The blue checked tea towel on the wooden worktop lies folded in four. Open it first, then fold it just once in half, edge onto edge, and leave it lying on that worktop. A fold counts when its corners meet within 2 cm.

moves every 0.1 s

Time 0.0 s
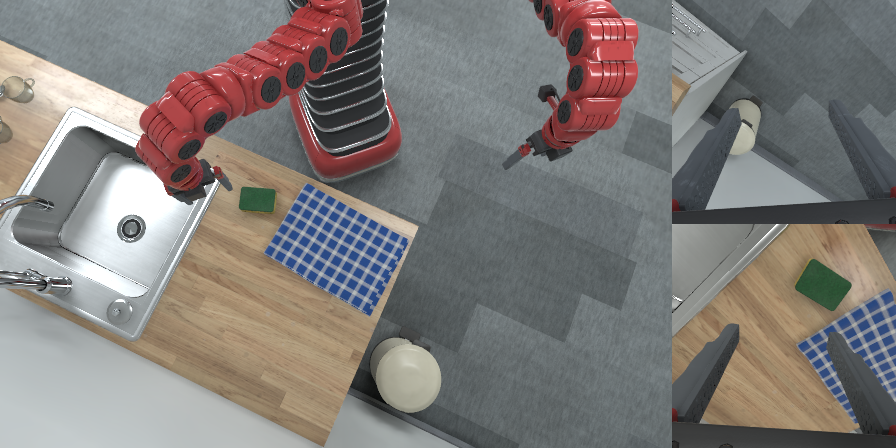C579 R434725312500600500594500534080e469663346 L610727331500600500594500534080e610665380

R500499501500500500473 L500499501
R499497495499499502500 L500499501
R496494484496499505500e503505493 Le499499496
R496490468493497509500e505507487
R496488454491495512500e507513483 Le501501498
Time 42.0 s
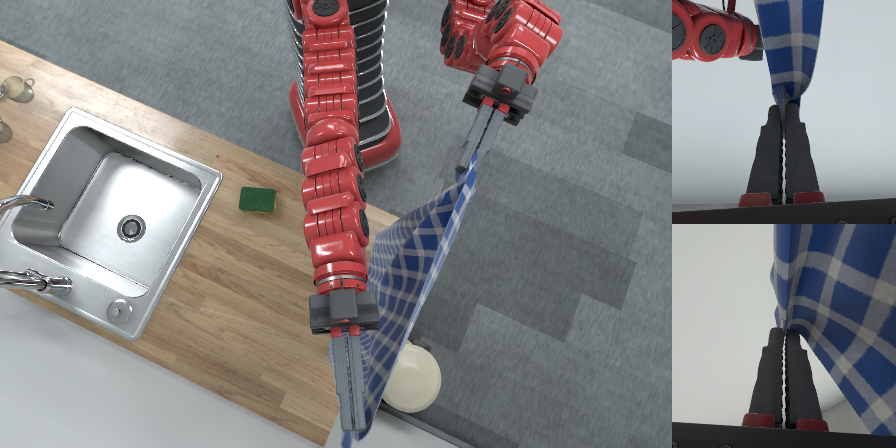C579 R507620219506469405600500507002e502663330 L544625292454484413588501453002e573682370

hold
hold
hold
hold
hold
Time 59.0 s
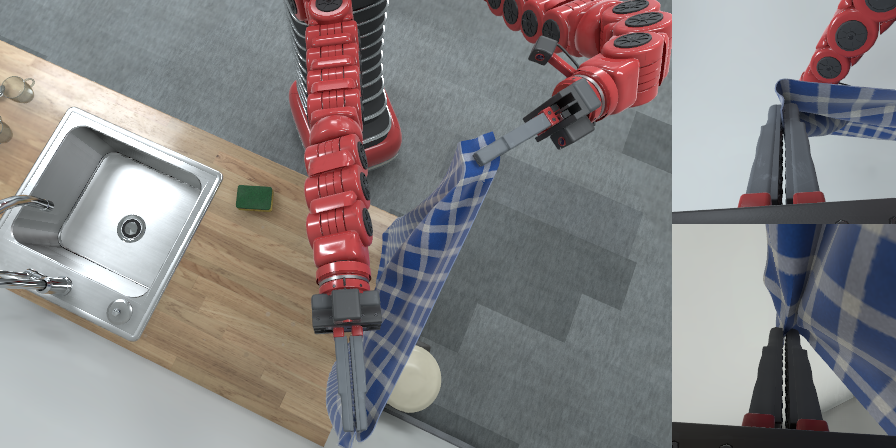C579 R508620219505469405600500506002e503661331 L545620294414495449491599505002e603656367

hold
hold
R501499502 L501499503500501502500
R503499502500499500500 L503499503501502504500
R506499502 L506500504501503507500
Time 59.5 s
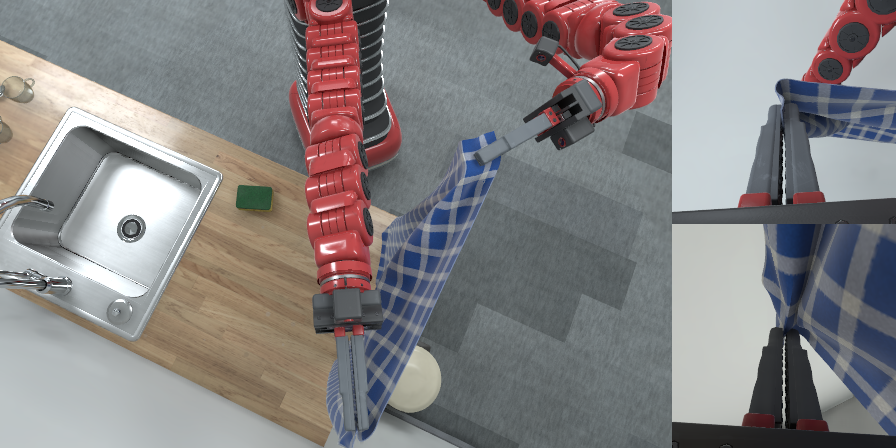C579 R508620219506470405600500506002e504661331 L546620294413493451488599506002e603657367

R508498502500499500500 L508500503501503509500
R510498502500498500500 L510501504501504512500
R512498503 L513501504502506514500
R513499503499498500500 L515502505502507516500
R515499503499497500500 L516501505502508517500
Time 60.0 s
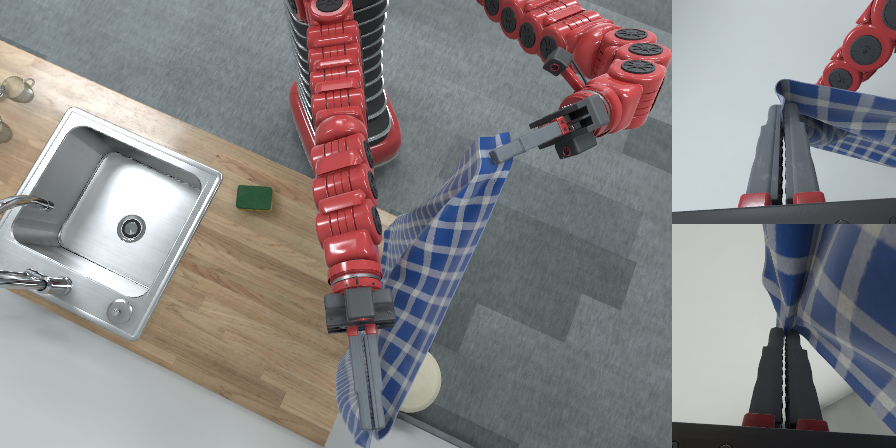C579 R513620220508469405600500509002e505661331 L551621295413477457470595510002e606664365

R516499503 L517501505502508518500
R515499503500497500500 L517501505502508519500
R515499504500497500500 L517501505502508519500
R515499504500497500500 L518502505502508519500
R516499503499497500500 L518502504502508519500
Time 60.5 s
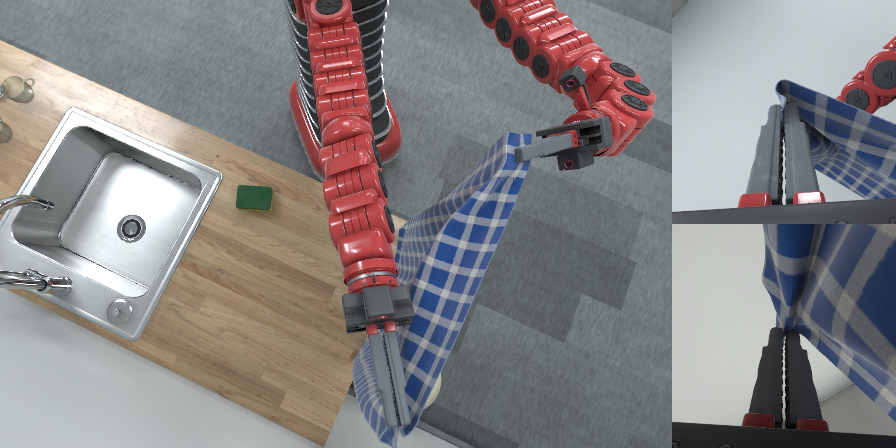C579 R520620220513469406599500513002e507662331 L559622296417455466447583518002e607675363

R516498503499497499500 L519502504503507519500
R516499503499497499500 L520501504503507519500
R516498504500497500500 L519501505502508519500
R516498504500497500500 L520502505502508519500
R516498504500497500500 L519502504502508519500
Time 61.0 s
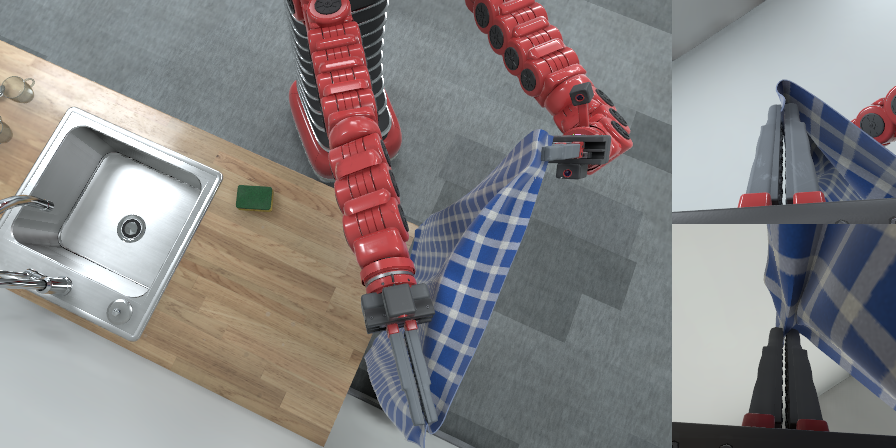C579 R527620221516469407598500517002e509662331 L566623297428436473430566527002e606685362

R515499504499497500500 L520503503503508519500
R515499504499497500500 L519502503502508518500
R513499503 L517502503502507516500
R512498503500498500500 L514501504501506514500
R510497504500498500500 L512501504501505512500
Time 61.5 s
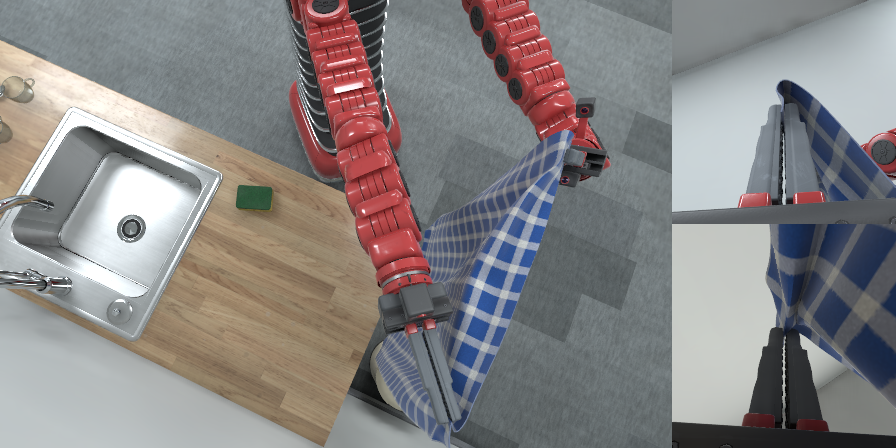C579 R534620221520468407598500521002e511661331 L575625297446419477419544538002e603693361

R508498504 L510501504501504510500
R506500503 L507501503501503508500
R504500503500499499500 L505500502501502506500
L503499502
R501500503
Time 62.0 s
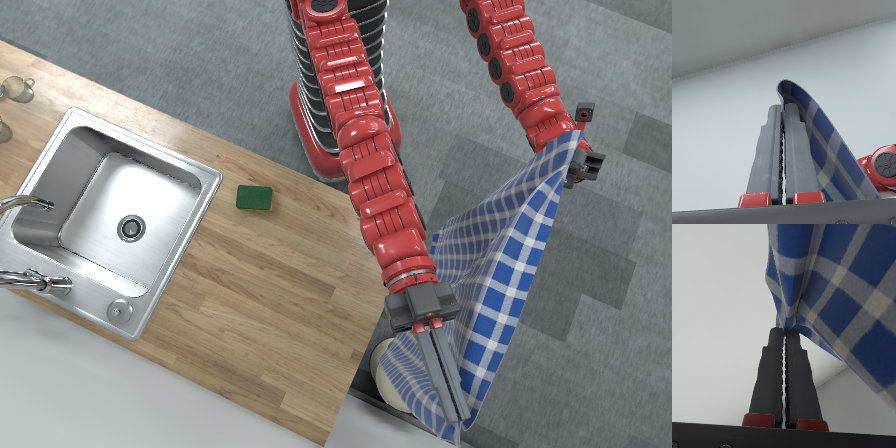C579 R536620221521468408597499523002e511660331 L578626298453415478416535542002e601697361

hold
hold
hold
hold
R500500504 L501499503
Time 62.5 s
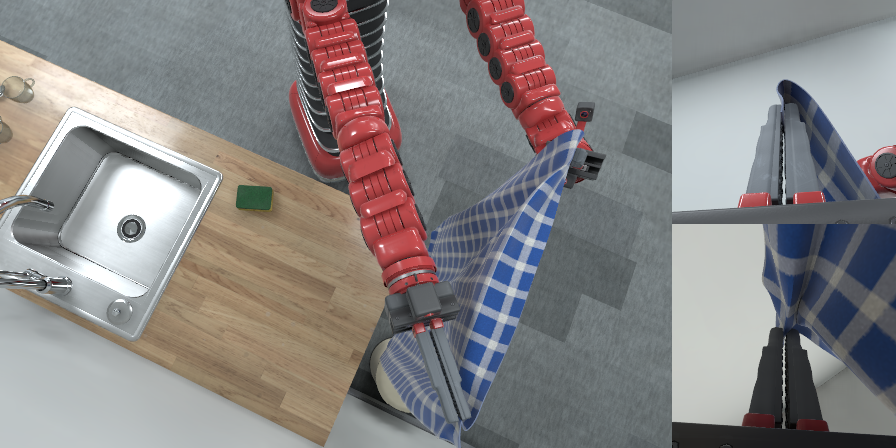C579 R536620221522468408597499523002e511660331 L578626298453415478416535542002e601697361

R500500505
hold
R499497504499500500500
R498496503
hold
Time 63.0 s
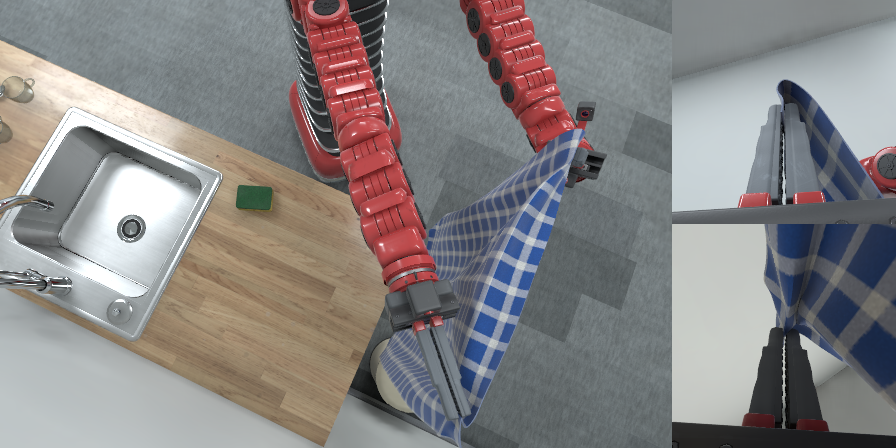C579 R536621222522468408597500523002e512663331 L578626298453415478416535542002e601697361

hold
hold
hold
hold
hold
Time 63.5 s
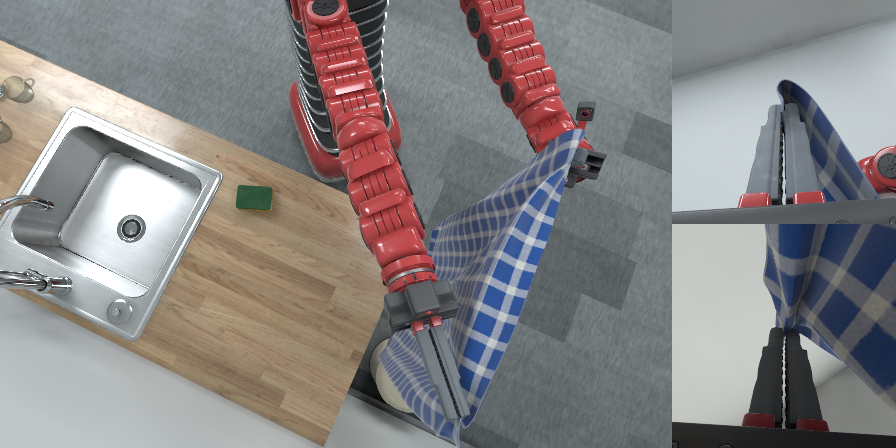C579 R536621222522468408597500523002e511663331 L578626298453415478416535542002e601697361

hold
hold
hold
hold
hold
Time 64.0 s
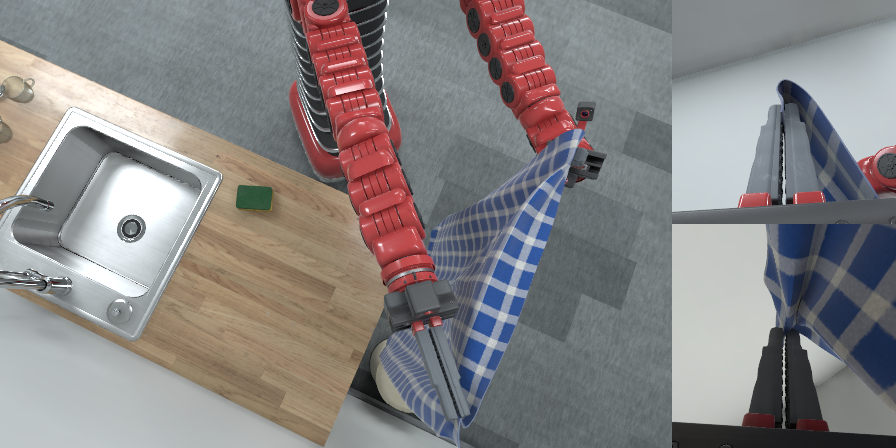C579 R536621222522468408597500523002e511662331 L578626298453415478416535542002e601697361

hold
hold
hold
hold
hold
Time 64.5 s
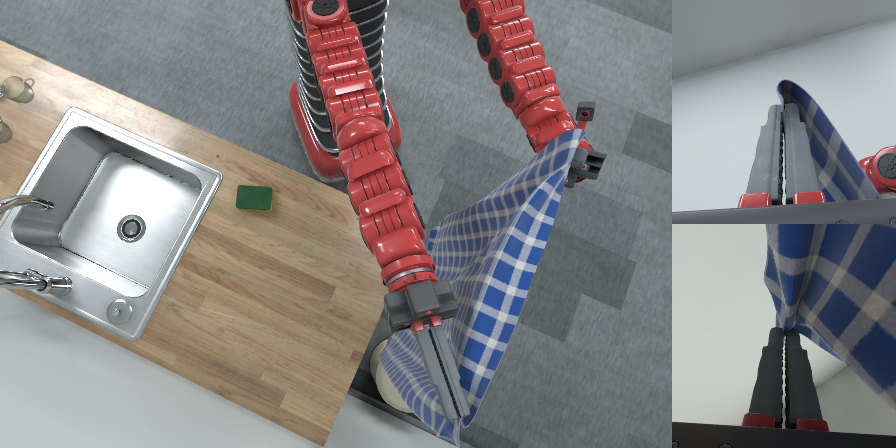C579 R536621222522468408597500523002e511662331 L578626298453415478416535542002e601697361

hold
hold
hold
R499507501501500500500 L498507501501500500500
R497517498503501501500 L497516498502500500500
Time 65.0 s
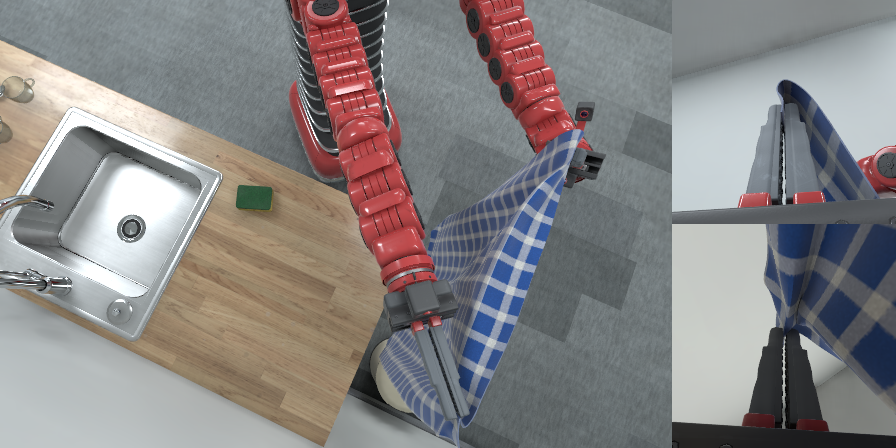C579 R536622222522468408597500523002e511663330 L578627298453415477416535542002e601697361

R496529496506501501500 L495528495503500500500
R494538493508502501500 L493535493504499500500
R493547492510502502500 L491543492505499501500
R490552492510502502500 L488548492505498500500
R486553495510502502500 L484551493504499499500
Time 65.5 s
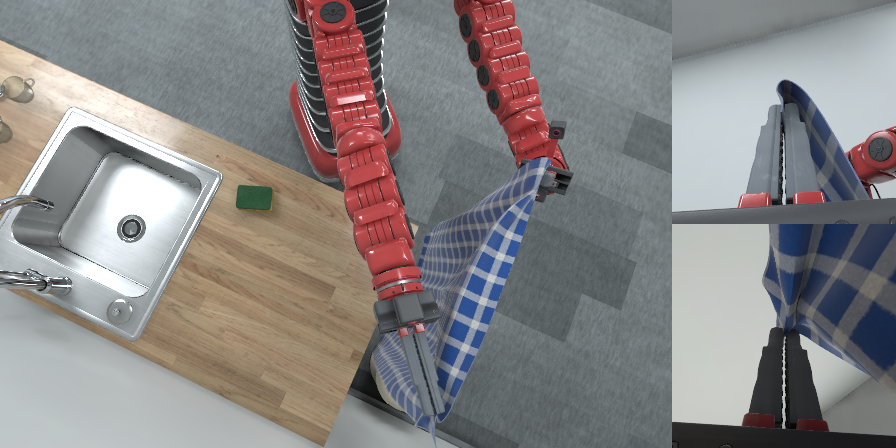C579 R533639218520479404598500521002e512671330 L575642295454416472415532542002e598709363

R481553496510502502500 L479552496503499497500
R477554499511502502500 L474551500502499495500
R473549502510502502500 L471549503500499493500
R470549504510501502500 L468547505499499491500
R469547506509501501500 L467547506499499491500
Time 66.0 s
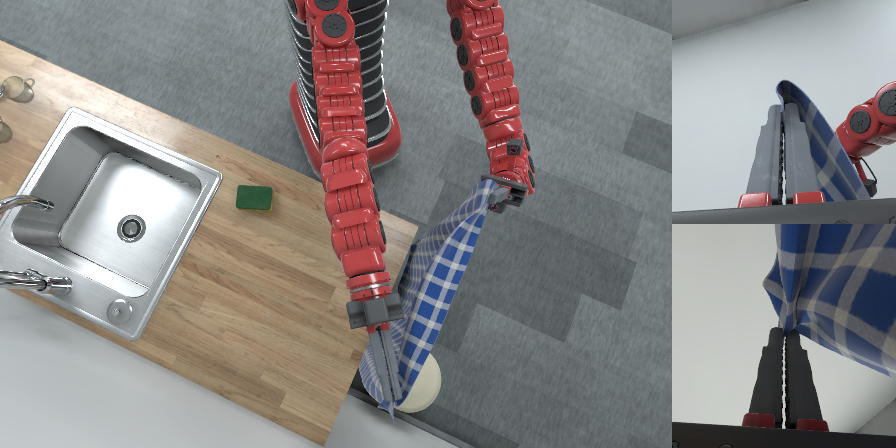C579 R522664218518496402598500518002e506686331 L563667294448421469417538541002e593721365

R466547506509501501500 L465545507499499490500
R465544508509501501500 L462542509499499490500
R464541510508501502500 L461537512497499489500
R462535513507501502500 L460534514495500487500
R462530515506501501500 L460530516492502484500
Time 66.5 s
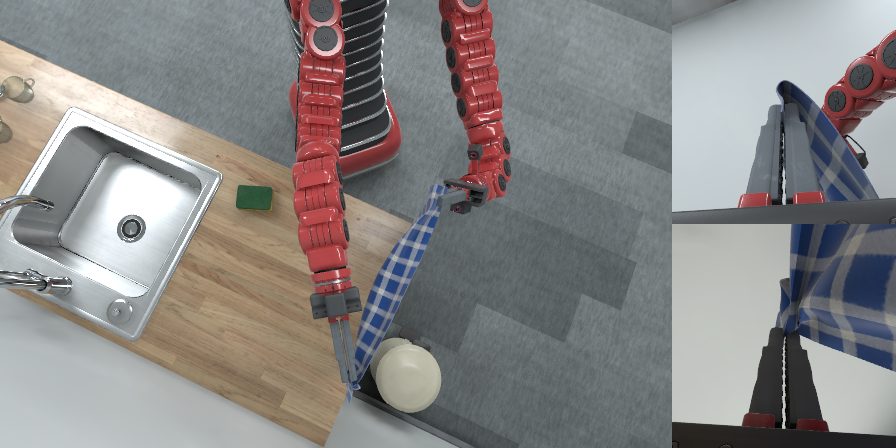C579 R508681221516508402599500516002e494699333 L548683297437428470423551538002e588730368

R462525515505500501500 L461525517489503482500
R462521516504500501500 L461520520487504481500
R461519517504499501500 L461518521487505481500
R460516519503500500500 L459516523487505480500
R459516519504500500500 L459515523487504480500
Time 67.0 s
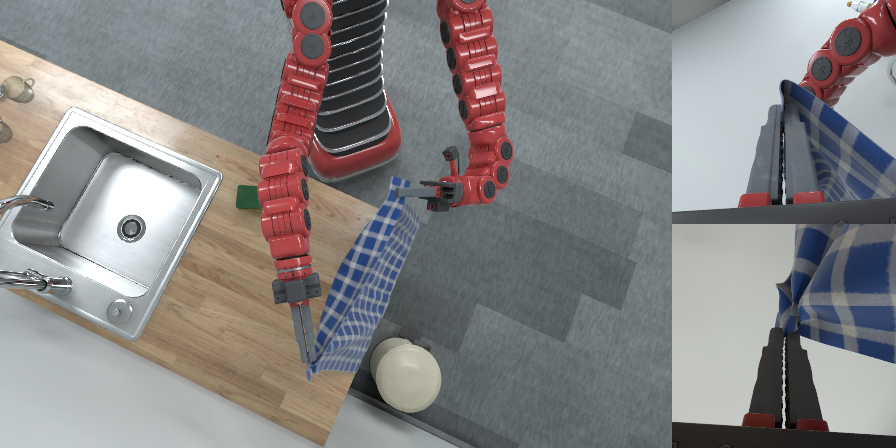C579 R491692228516515402599500516002e479708337 L531693304419444485442575531002e587723363

R460515520503500500500 L458516525487504480500
R460513520504499501500 L459515523486504481500
R459514520504499501500 L459514523487504481500
R457512520503499501500 L459514522488504482500
R455512521503499500500 L456514524490504483500
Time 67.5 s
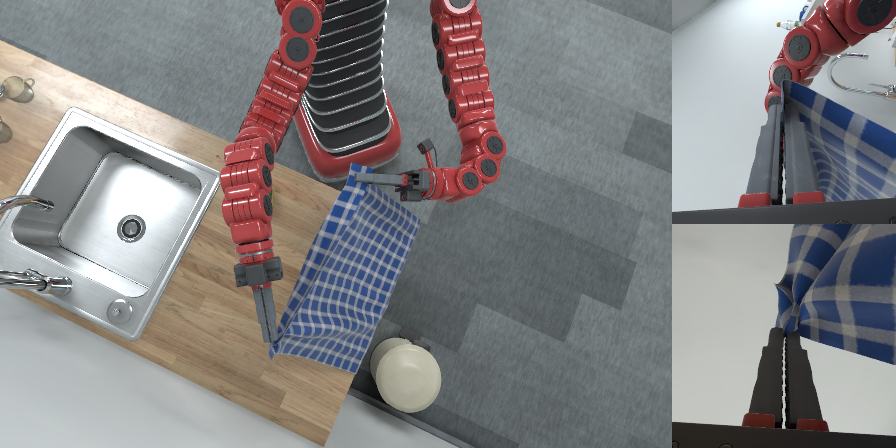C579 R471700237516521403599500516002e464713343 L511701314404470500471594515002e581724364

R452512523503499500500 L453513526491503485500
R451510525503498500500 L451511527492503487500
R450509526503498501500 L451510527493503488500
R451508526503498501500 L451510527494503488500
R451509525504498501500 L451510527494503487500
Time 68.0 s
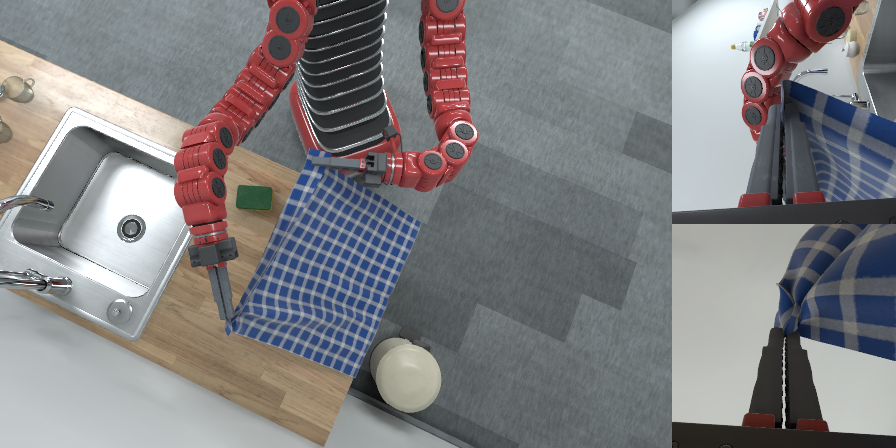C579 R451704246518525405598500518002e446716351 L491707324401489506489599507002e569727367

R451509525504498501500 L451508527493503487500
R451508525504498501500 L451509527493504487500
R451509525503498501500 L451509527493503488500
R452509525503498501500 L452510526494503488500
R453508524503498500500 L455508525494503488500
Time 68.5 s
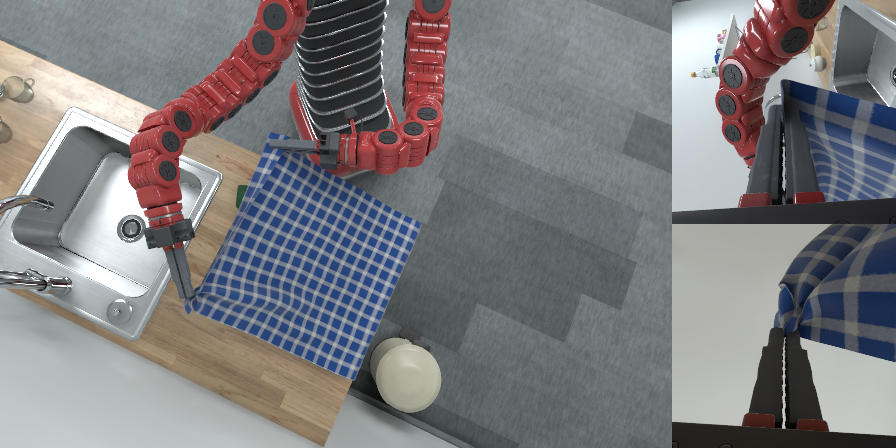C579 R430709256520530407598500521002e431716359 L469711335401509511508600496002e555726370

R456506523503498500500 L458508523495503489500
R463505520503499501500 L464507520495502490500
R470504517502499501500 L470505517495502492500
R478504513502499501500 L479503513496501494500
R484502509 L486502509498501496500
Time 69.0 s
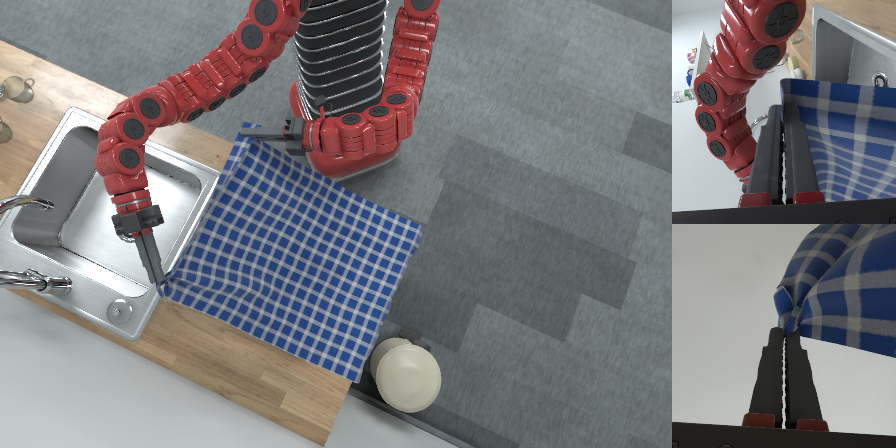C579 R413713264522534409597500523002e420714365 L453715343404524513523597488002e542722371

R491500506 L492501506499500497500
hold
hold
hold
hold
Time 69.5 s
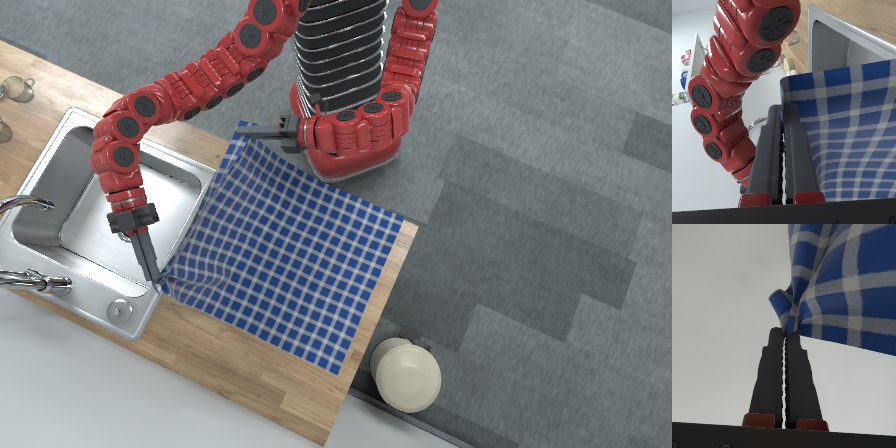C579 R411713265522535409597500523002e419713365 L451715344404526513525596488002e540721372

hold
R501498500 L501498501
hold
R502497500 L502499501
hold
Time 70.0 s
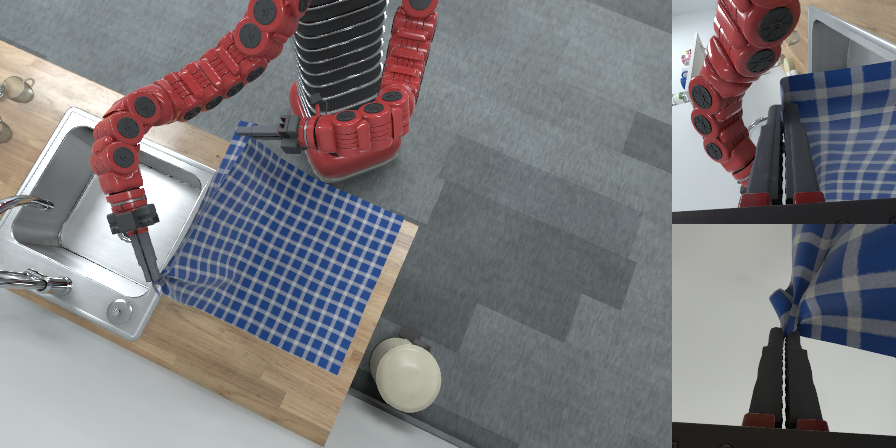C579 R411713265522535409597500523002e419713365 L451715344404526513525596488002e540721372

hold
hold
hold
hold
hold
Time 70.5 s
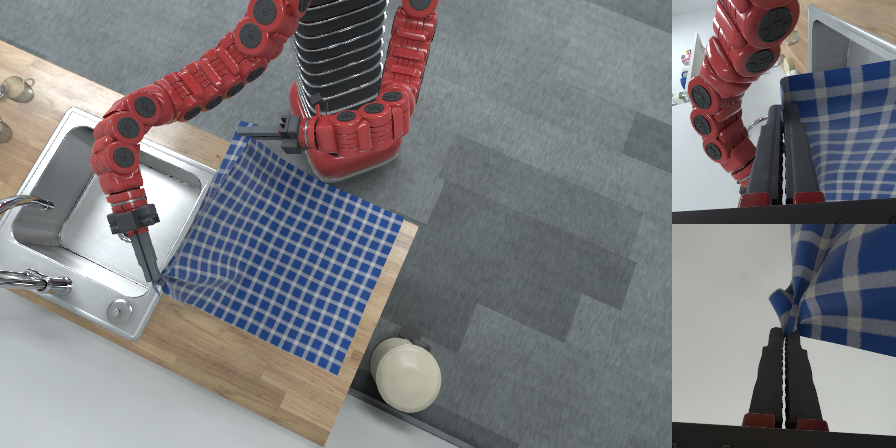C579 R411713265522535409597500523002e419713365 L452715344404526513525596488002e540721372

hold
hold
hold
hold
hold
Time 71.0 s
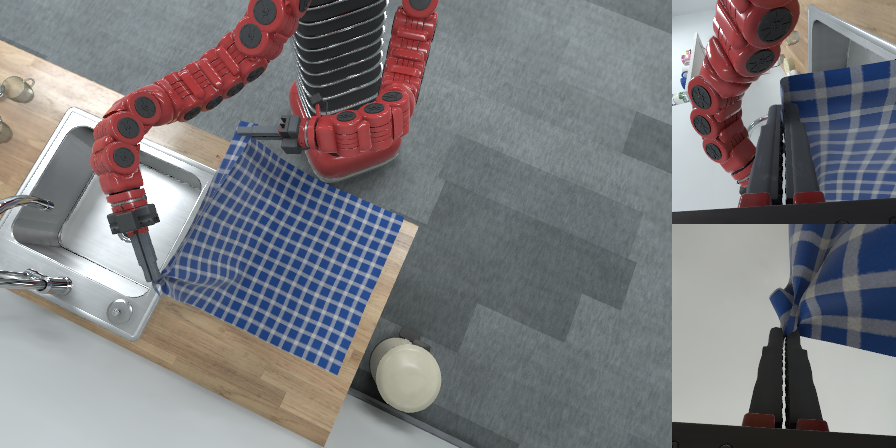C579 R411713265522535409597500523002e419713365 L452715344404526513525596488002e540721372

hold
hold
R496505504501500500500 L497505504
R492512506502501500500 L492513506499500499500
R486521509503501501500 L487522508499500498500
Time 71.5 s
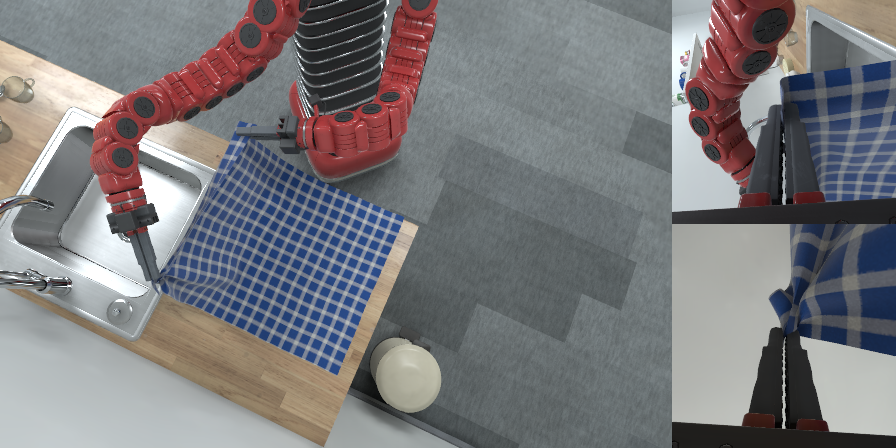C579 R410715266522536409597499523002e419713365 L450718345405527513525596488002e540723372

R482527511504502501500 L483529510498500497500
R478534513506502501500 L480535512498500497500
R476538514507502501500 L478540514498500497500
R475540515508503502500 L477541514498500497500
R474539515508504502500 L476542513499500497500
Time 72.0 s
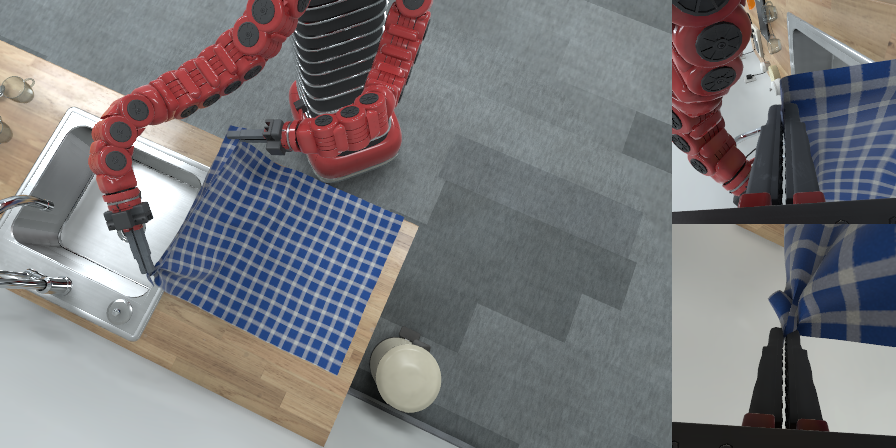C579 R400731271518544412598499520002e416717368 L440734350406531513529595485002e533730378

R473539515508506502500 L476542513
R473538515508508501500 L475542513
R473538515508510501500e503506502 L475542514499499499500
R473537515509511502500e505504500 L475541514
R473537515510512502500e506502497 L476538513
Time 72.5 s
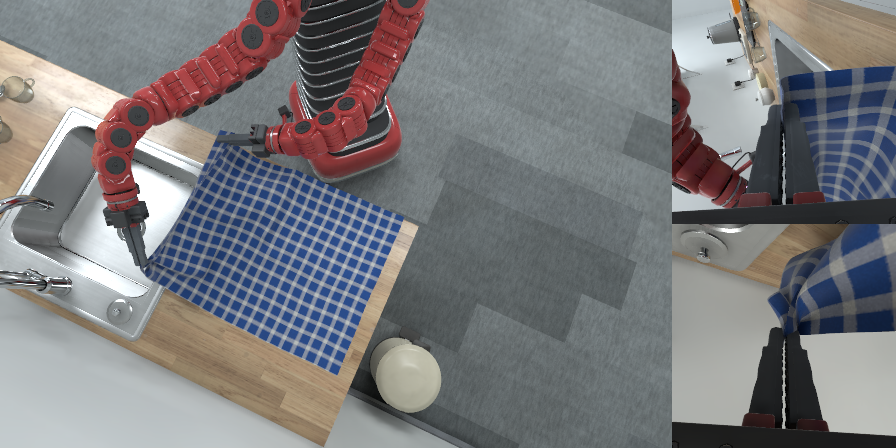C579 R387749277506555417600499507002e416720370 L429753355406532513530594485002e525738384

R473536515511514501500e508501495 L477536512
R476532514510514500500 L479531511499498500500
R480527511509513500500 L482525510
R484519509507510500500 L487519508
R490514507505507500500 L490513506
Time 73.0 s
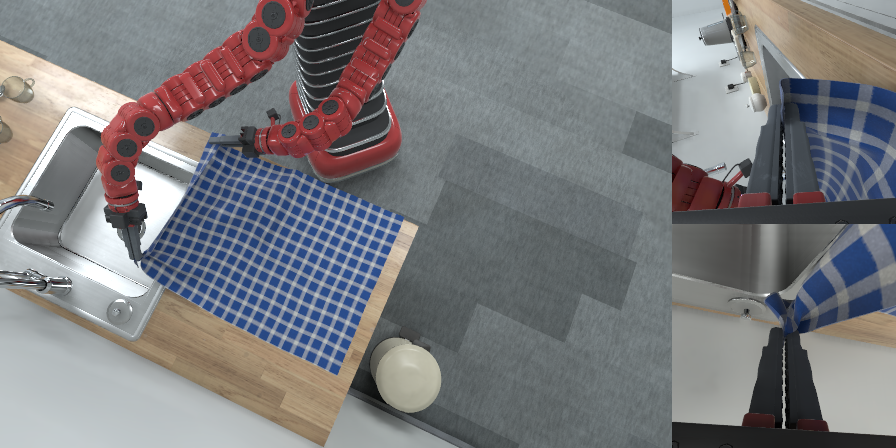C579 R378762281493566425599499489002e418720368 L420766359406532512530594485002e519741388

R494507505503504500500
L498503502
hold
hold
hold
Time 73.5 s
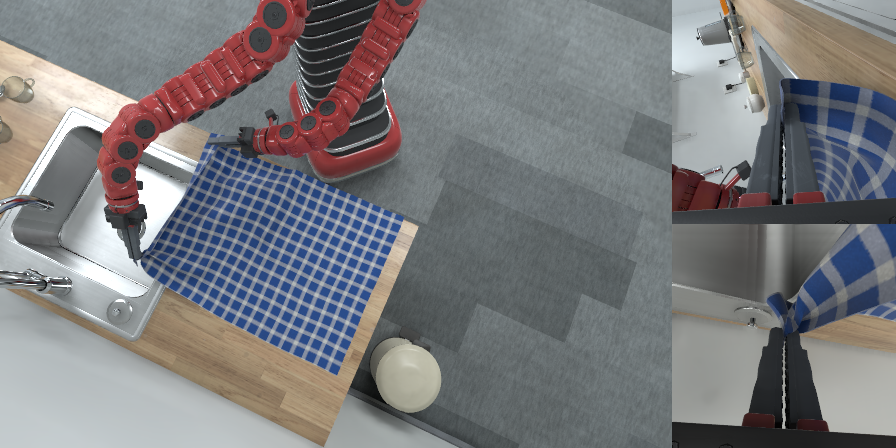C579 R377763282491567427599499487002e419720367 L419767359406532511530594485002e518741388

R506491499498498500500 L505490500500499500500
R513482496495495500500 L510481498
R522470492492491500500 L516470496
R528462490490489500500 L520461494500499500500
R533455486488486500500 L524455492
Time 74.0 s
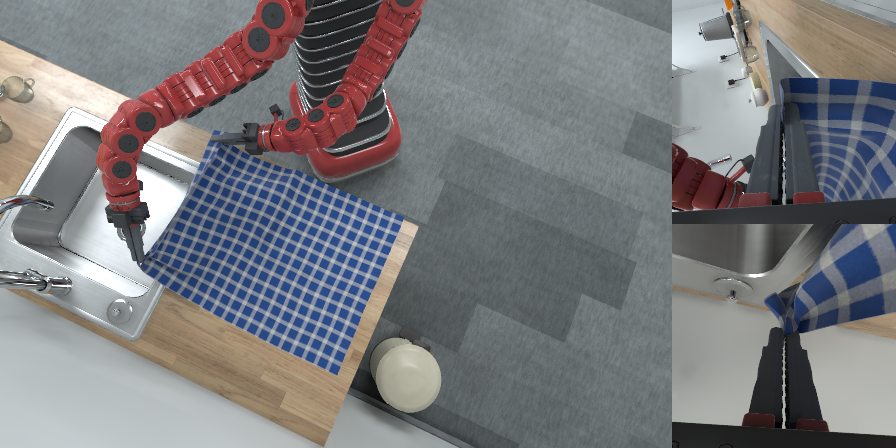C579 R383756280497562422600499495002e418720370 L424759358406533510531594485002e521741389

R537450484486484500500 L527450490
R541449483486485499500e495498500 L531450489500500500500e523481482
R542449483488488499500e501494497 L534452487e525480480
R544451482490491499500 L538453486500500499500e530477476
R544454482492493499500 L541456484e534476473
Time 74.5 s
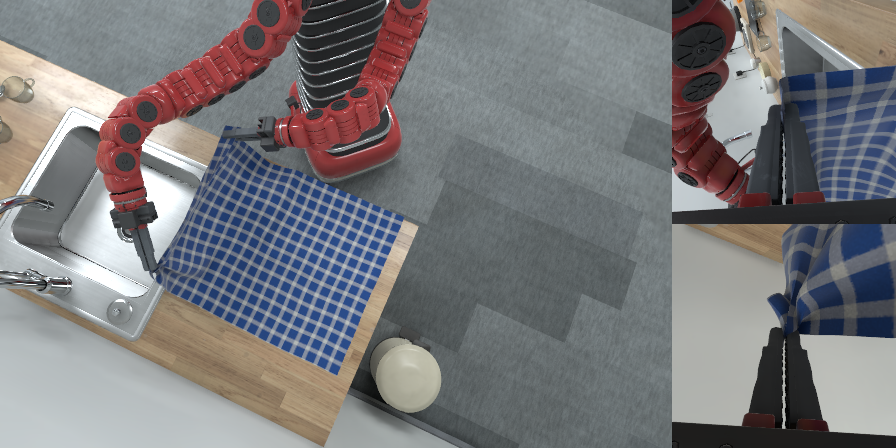C579 R401733271514547413599500516002e418719370 L439738351406534508532594486002e530734383

R545457482492495499500 L544456483499500499500e534474475
R545459482493496498500 L545458482499501499500
R547462481494497499500 L547463480499500498500
R548465481495497499500 L549468480499500497500
R551472479 L551473480498500496500
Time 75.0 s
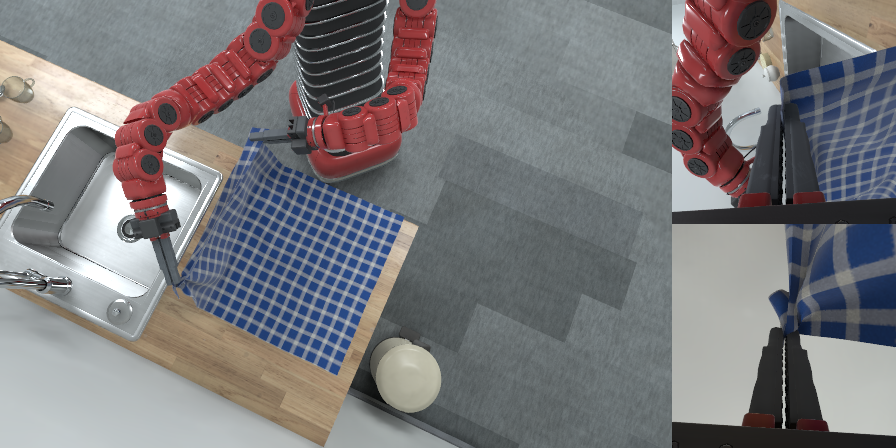C579 R421717262519539410598500521002e425716364 L459722342407536507535592485002e544724374

R553476479498498499500 L552477478497499495500
R556481478499498500500 L554483478496499494500
R556487478499498500500 L555489477496498494500
R556493477500498500500 L556495478495498493500
R556499477500498500500 L554500477495498492500
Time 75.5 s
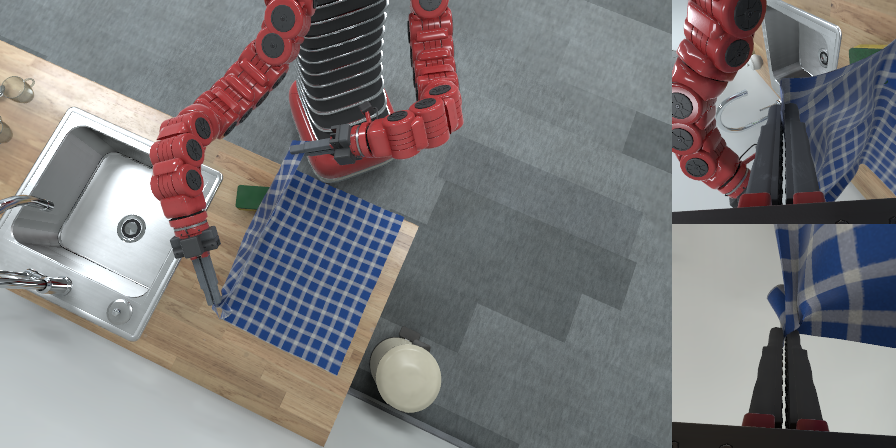C579 R443712253522538410597500523002e438714355 L480716333410544503542589481002e560714368

R552504479501498500500 L549505480496499492500
R546507482501498500500 L544508483496500492500
R536507486501498501500 L536507486497499494500
R528505490 L527505490497499495500
R517502495 L515502495
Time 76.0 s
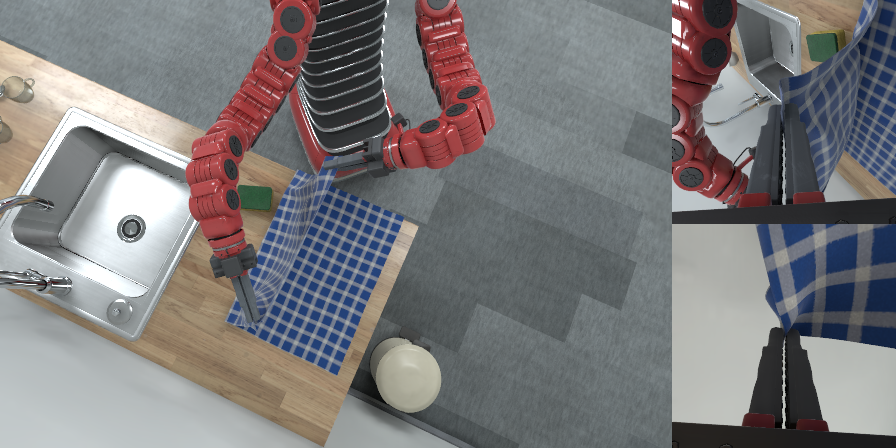C579 R462715245524540411596500526002e451714347 L498719325415552499551583477002e570709365

L507500499
L502499501
hold
hold
hold
